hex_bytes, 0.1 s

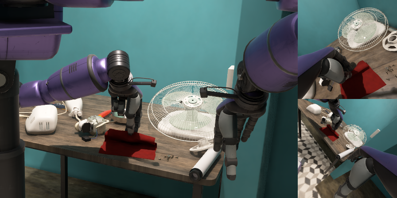R 262 493 1129, 0 100 0, 1 0 100, 168, tips 26 -19 216, 37 182 218, 7 183 219, -22 184 213, -49 181 180. L -45 575 1565, 0 100 0, -16 0 -99, 0, tips 28 -76 215, 41 -97 219, 11 -95 218, -18 -75 98, -39 -74 89. Camera 1406, 1 27 96, 100 -5 0

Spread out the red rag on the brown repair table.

80080080080080080000080080080080080080080080080080080080080080080080382E867800800800FFF800800800800800800800800800800800800800800800
